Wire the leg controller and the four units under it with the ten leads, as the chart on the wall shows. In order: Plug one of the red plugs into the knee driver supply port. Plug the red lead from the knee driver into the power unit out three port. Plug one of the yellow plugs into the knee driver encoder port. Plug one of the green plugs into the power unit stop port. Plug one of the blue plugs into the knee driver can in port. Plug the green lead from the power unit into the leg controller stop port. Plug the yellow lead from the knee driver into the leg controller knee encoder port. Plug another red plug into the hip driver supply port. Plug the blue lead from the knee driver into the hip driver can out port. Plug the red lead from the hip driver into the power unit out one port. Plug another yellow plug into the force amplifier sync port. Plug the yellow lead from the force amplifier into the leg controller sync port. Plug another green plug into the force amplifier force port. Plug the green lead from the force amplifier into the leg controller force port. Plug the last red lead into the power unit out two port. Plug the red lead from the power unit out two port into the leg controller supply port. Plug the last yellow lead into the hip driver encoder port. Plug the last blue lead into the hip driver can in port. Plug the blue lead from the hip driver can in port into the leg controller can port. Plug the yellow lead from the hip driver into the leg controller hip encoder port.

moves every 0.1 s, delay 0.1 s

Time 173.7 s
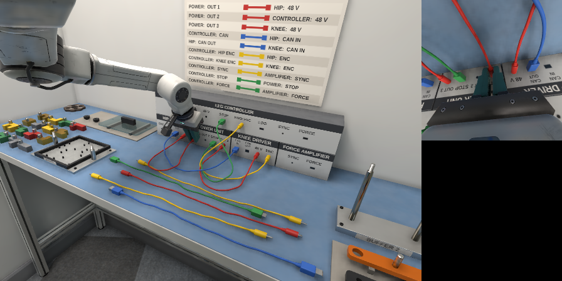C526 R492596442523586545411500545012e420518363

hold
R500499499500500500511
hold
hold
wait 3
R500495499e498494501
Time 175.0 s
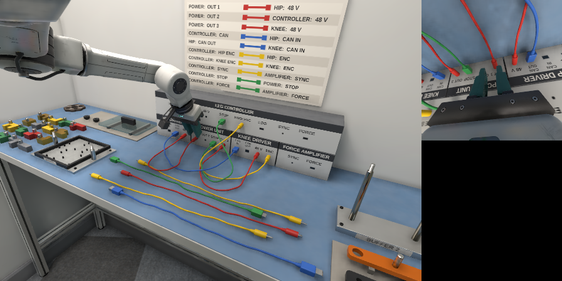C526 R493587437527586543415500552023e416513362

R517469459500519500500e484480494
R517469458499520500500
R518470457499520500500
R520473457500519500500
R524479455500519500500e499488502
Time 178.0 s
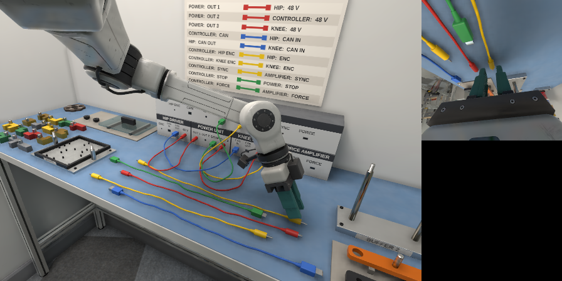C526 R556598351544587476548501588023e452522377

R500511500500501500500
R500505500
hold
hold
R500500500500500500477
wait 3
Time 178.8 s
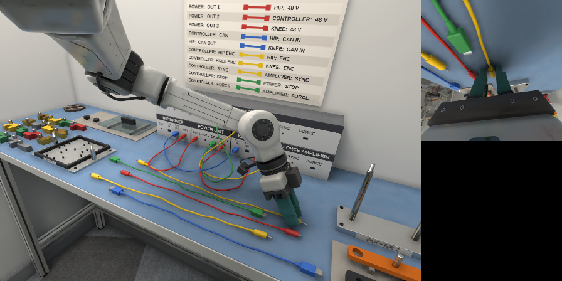C526 R556602351544587475549501587023e453525375

hold
hold
hold
hold
R500498500
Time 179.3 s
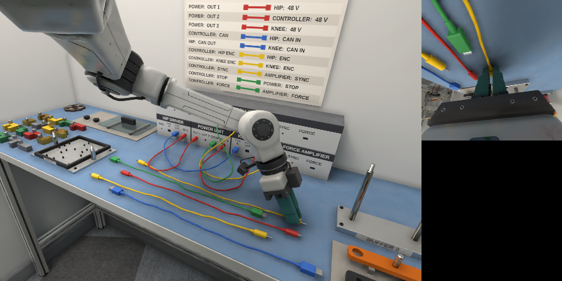C526 R556602351544587475549501587011e453525375

R500490500500499500500
R500482501500497500500
R501478505500491500500
R502479509500486500500
R503480512500482500500
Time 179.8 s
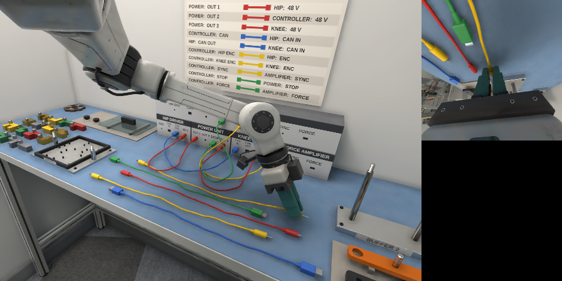C526 R556596352545587478543501590011e451522376

R503481514500481500500
R503482516500480500500
R503484518500480500500
R503488521501479500500e498500499
R504492523500479500500e500502499
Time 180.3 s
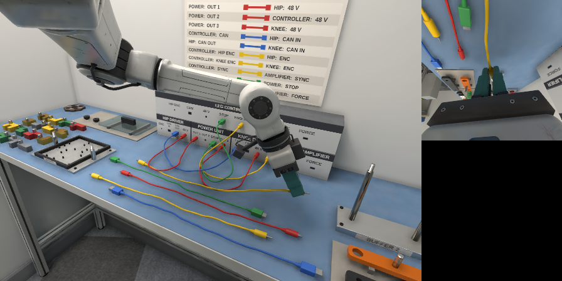C526 R557587359550586494511501599011e448520376

R505497524500480500500
R505502524500480500500
R505504523501480500500
R505506523501479500500
R506507522500479500500
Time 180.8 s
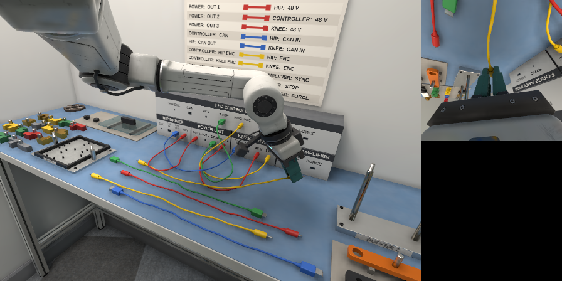C526 R559586372549586513474501597011e449524375

R507508522500480500500
R506509521501480500500
R506509520501480500500e515512496
R506509521500479500500e517511496
R507509521500479500500e518511496
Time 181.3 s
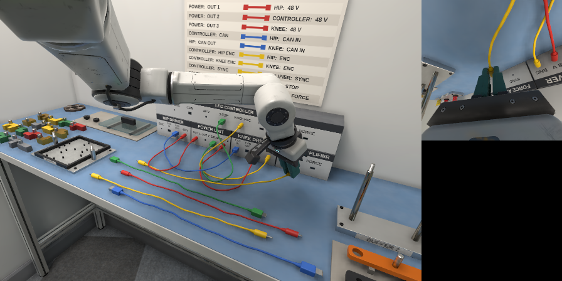C526 R562590383541586530441500581011e456531372

R507509520500480500500e519512495
R506509520501480500500e520510495
R506508519501481500500e520507496
R506506518501483500500
R505503514500489500500
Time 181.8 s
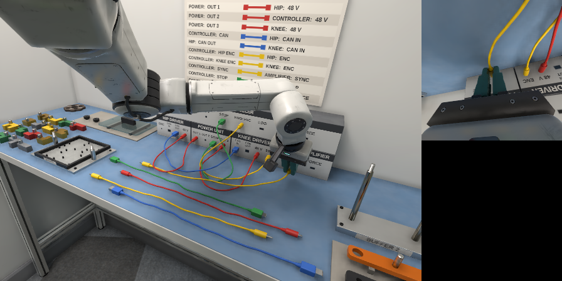C526 R565595394528586542416500554011e466536371

R504500510500495500500
R502499505
hold
hold
R501500502
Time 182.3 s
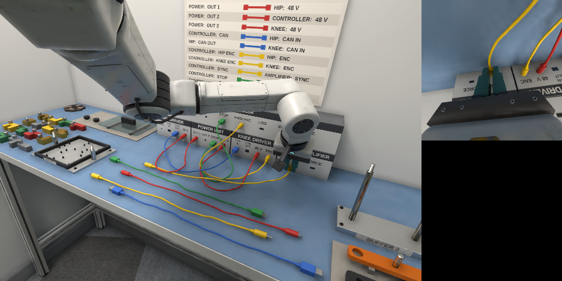C526 R567596399523586545411500545011e470537370

R502500503
R502499504
R502499504
R503499506
R504499507
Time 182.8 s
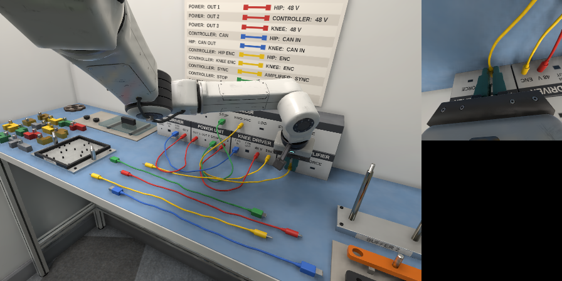C526 R568596401523586545411500545011e471537371

R505499509
R506500511
R506500510
R506499510
R504499507
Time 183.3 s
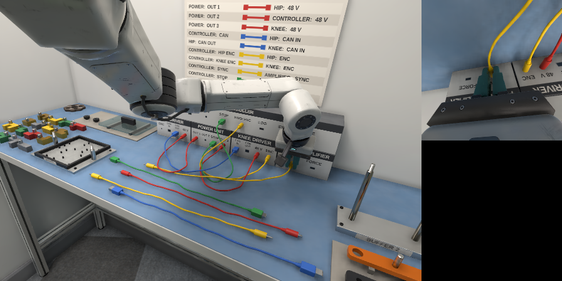C526 R569596403522587544411500545011e473536371

R503499506502500498500
R502499503
R500499500
R500499499
hold
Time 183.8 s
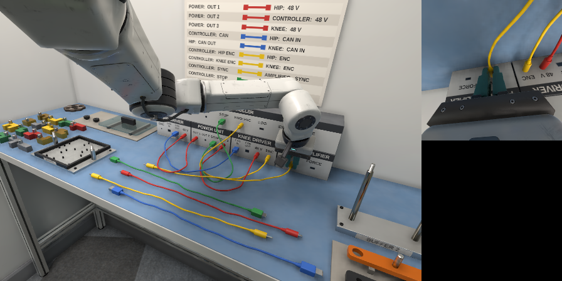C526 R569596403523587545411500545011e473536371

hold
R500500499500500500512
hold
hold
hold
hold
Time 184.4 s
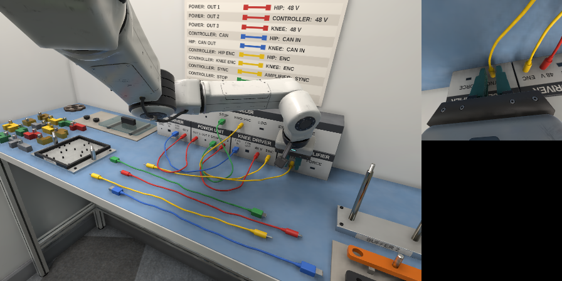C526 R569596403523586545411500545023e473536371

hold
R499494499
R497486498500499500500e497493505
R489478494500494500500e493493505
R477476488500488500500e486497502
R466476484500484500500e481501499
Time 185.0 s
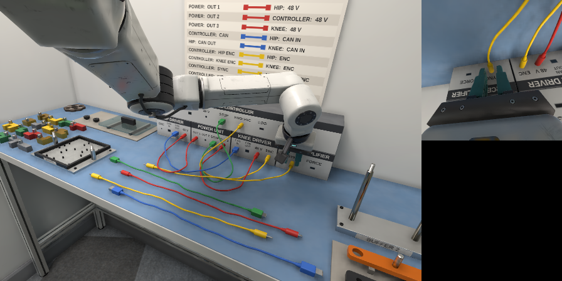C526 R567591402521586546409500542023e471535372

R460478481500482500500e479503497
R457480481500481500500e479505496
R456481481500481501500e480506495
R454483484500481501500e479506494
R452485489500481501500e477505493
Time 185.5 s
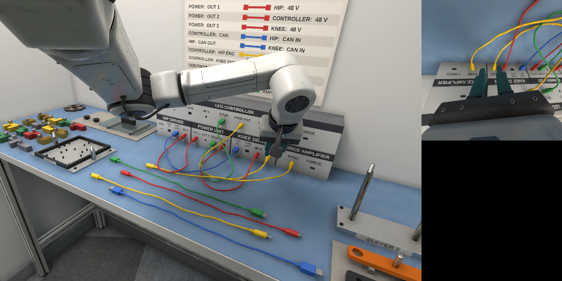C526 R547580392507586550401501513023e460536370

R450489495500480501500e473502493
R449493501500480500500e470490500
R449496506500481500500e467475508
R449498511499481501500e467466511
R450499513499480501500e468462510
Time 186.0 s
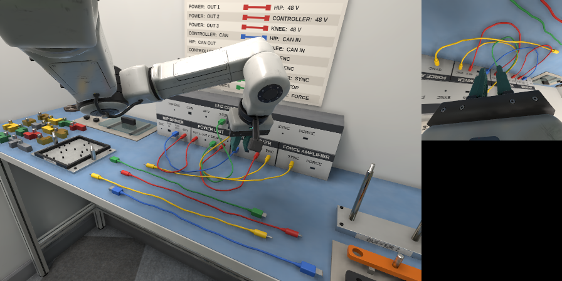C526 R522575389490586550402501479023e445533369

R449500513499480501500e469461508
R449500512500481500500e469460505
R450500512500481500500e470461502
R451500512500481500500e471471496
R451500512499481500500e472474493
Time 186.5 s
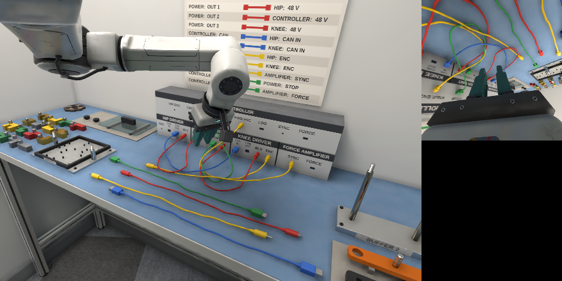C526 R496575395474586543415501447023e429513371

R451502511499481500500e472482489
R451504512500481500500e472492484
R456512510500481500500e476505482
R463519508500481500500e485512485
R474523505500483501500
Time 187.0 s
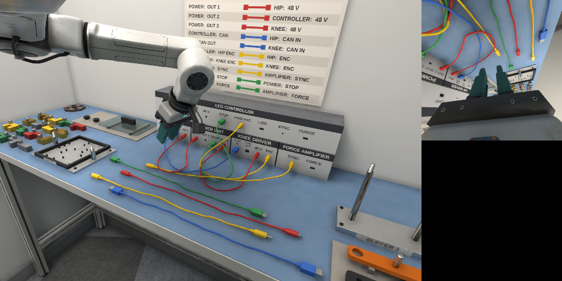C526 R471577400461586532438501421023e415507364

R483520503500486501500
R490514501500490500500
hold
hold
hold
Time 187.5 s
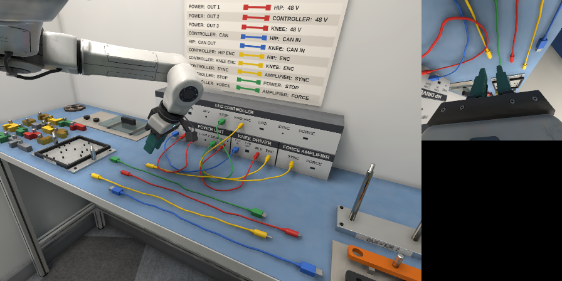C526 R462586401455586522457500410023e413513361

hold
R495509503500497500500
R490519506500495500500
R488524508500494500500
R489523508500495500500e502509497
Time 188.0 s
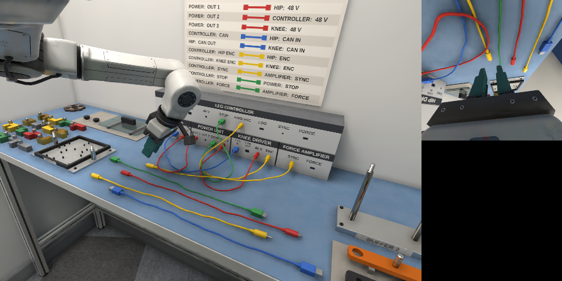C526 R459591403454586520461500408023e414515360

R493522505
R498520501
R502516499
R504510498
R506505497
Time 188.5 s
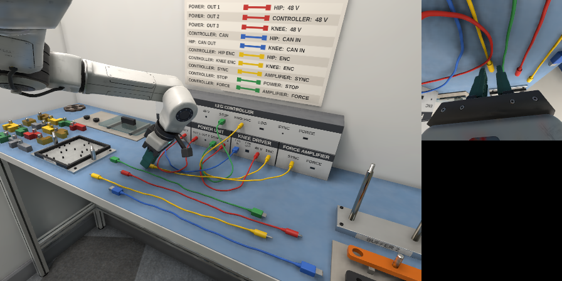C526 R457601404453586518464500407023e415520358

R507502497
R507500497
R506500497
hold
hold
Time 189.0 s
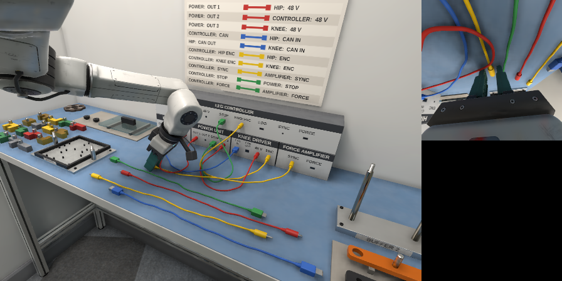C526 R461602403453586518464500407023e417522359

hold
R503500499
R504500498
hold
R502500499
hold
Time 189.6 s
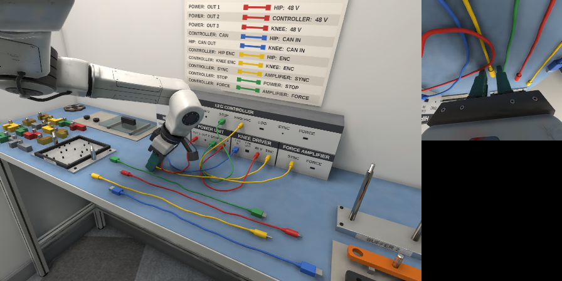C526 R462602403453586518464500407023e418523359

hold
hold
R500499500500500500477
hold
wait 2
R500500500
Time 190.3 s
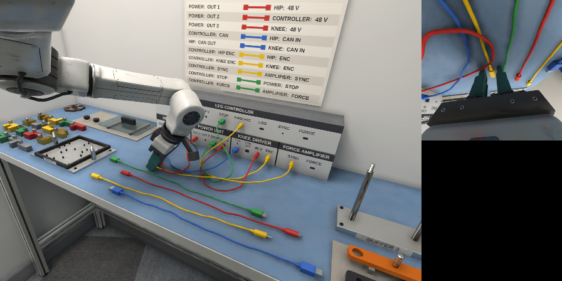C526 R462602402453586518464500407023e418523359

hold
hold
hold
R500495499
R500486499500501500500e496490503
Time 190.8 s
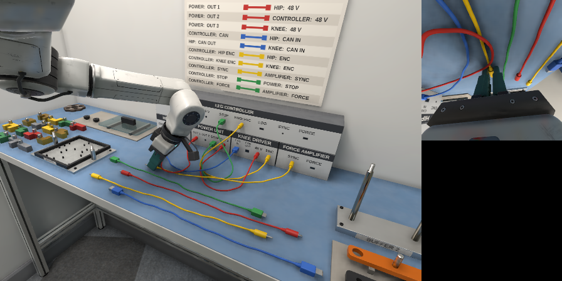C526 R462602402453586518464500407011e418523360

R501478491500505500500e490484501
R504474479500511500500e486482498
R510474470500516500500
R519476468500518500500
R528477472500519500500
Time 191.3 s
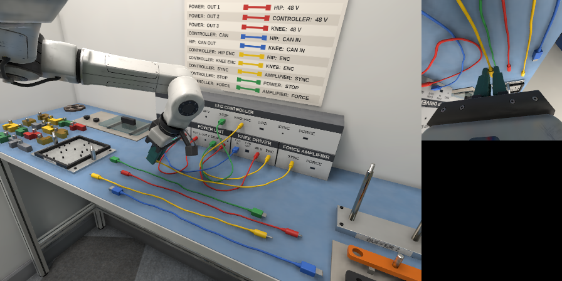C526 R465590394457586527448501414011e413516359

R535477478499519501500e516490517
R539477483499519501500e524487523
R541478485500519500500e531476529
R543479488500519500500e534476529
R545481490500519500500e536484524
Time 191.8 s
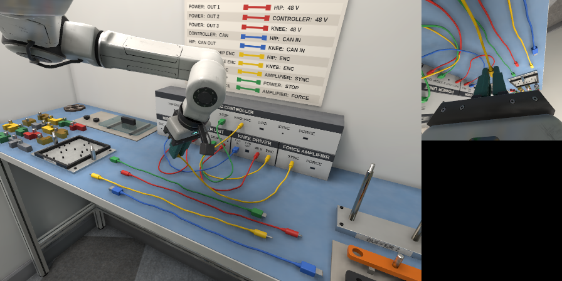C526 R485578384468586540422500437011e422509368

R546483494500519500500e535491519
R547485497500519500500e535490518
R549487501500519500500
R549489504500519500500
R549491507500519499500
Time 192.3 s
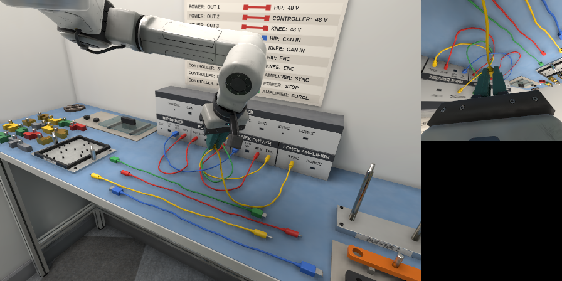C526 R509571383483586548406500467011e441502380

R549493508500519499500e531489509
R549494509500519499500
R549496511500520500500
R548499514500520500500
R547502518500519499500e520504501
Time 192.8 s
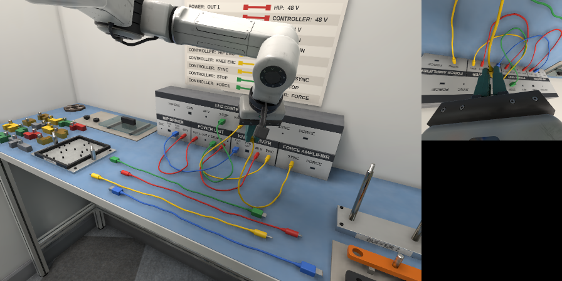C526 R535568389500586550400500502011e457498385

R543506520500519499500e515506500
R537511521500519499500e511504500
R529512519500519499500e506501500
R520510518500518499500
R512506514501514499500
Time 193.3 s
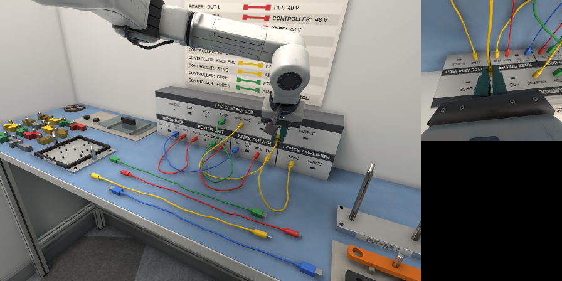C526 R554572399518587547406500535011e465499385

R506504510500508500500
R503501506500504500500
hold
hold
hold
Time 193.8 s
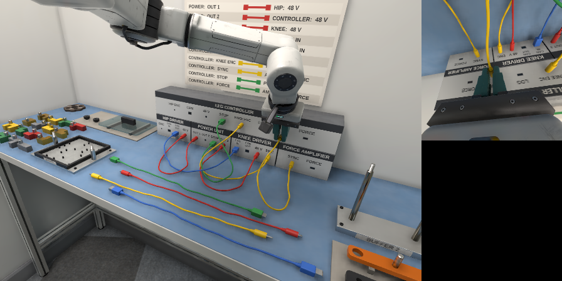C526 R557573403523586545411500545011e464499385

R501500503
R502500505
R502500505
R502500504
R502500503
R503500505
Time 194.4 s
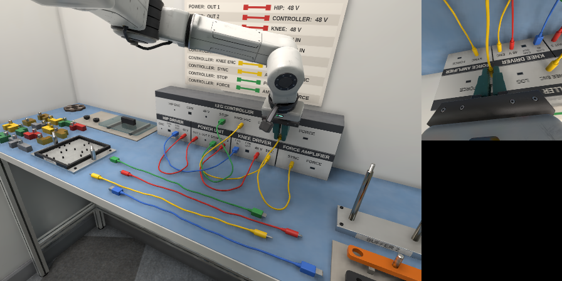C526 R557574405523586545411500545011e464499385

hold
hold
hold
R502500503
R503500505
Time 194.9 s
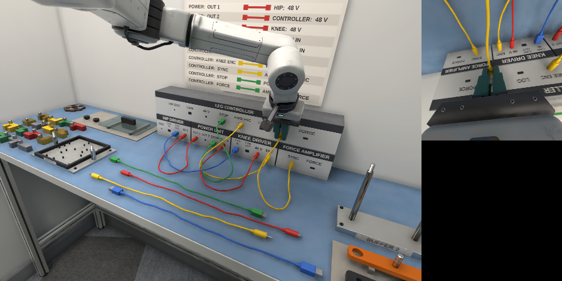C526 R558573406523587545411500545011e465499385

R504500508
R506500510
R506499512
R507499512e504496501
Re502496501
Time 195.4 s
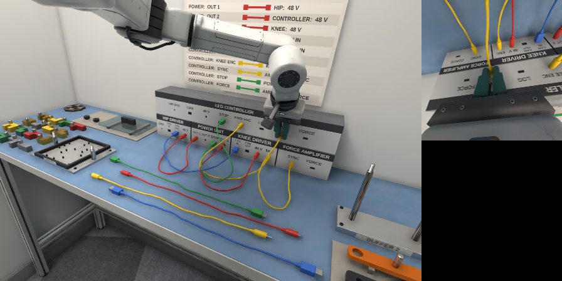C526 R559573408522587543411500545011e466500385

R504500507
R502500504
R500500500
hold
R500500500
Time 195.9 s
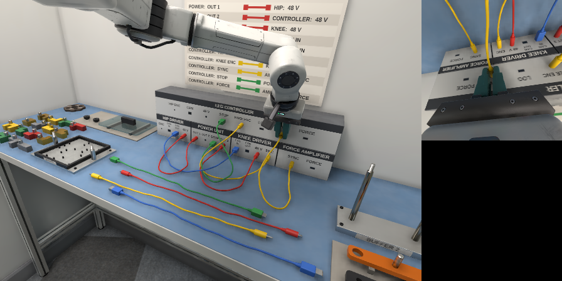C526 R559573408523587545411500545011e466499386

hold
hold
R500500500500500500516
hold
hold
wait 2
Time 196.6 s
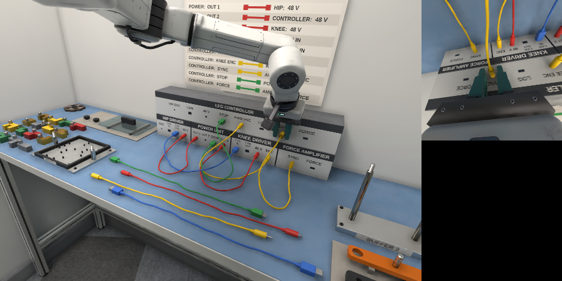C526 R559574408523586545411500545027e466499386

hold
R499495498
R498486496500501500500
R496482491500505500500
R493485484500511500500
R490490478500516500500
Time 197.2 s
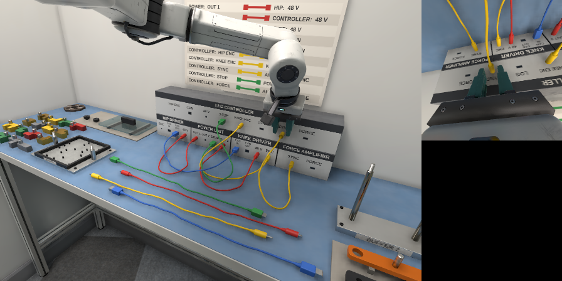C526 R558569406524586544412500548027e464496386

R489493477500518500500e477489499
R490496476500519500500e479491498
R490497476500519500500e479490498
R489497476500518500500
R488498475499518500500e477497496
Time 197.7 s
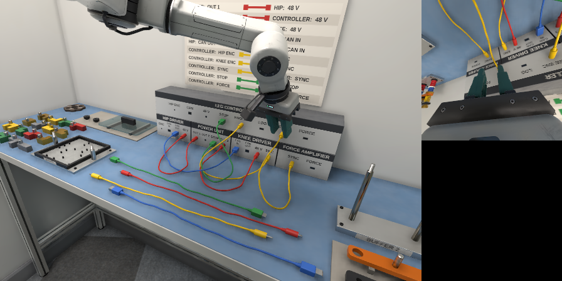C526 R553566394537586535431500573027e453492385

R488500475499519500500e475507494
R488502476500519500500e476515492
R489503476500518500500e476520491
R489505476500518500500e478517491
R489509477500519500500e483508493
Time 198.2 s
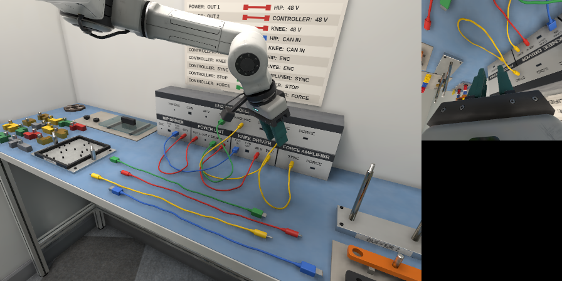C526 R547566381546586521459500591027e441496381

R489511478500519500500e487501495
R489513479500519500500e490499496
R490516480499518500500e492500497
R491517482499518500500e495500498
R491519483500519500500
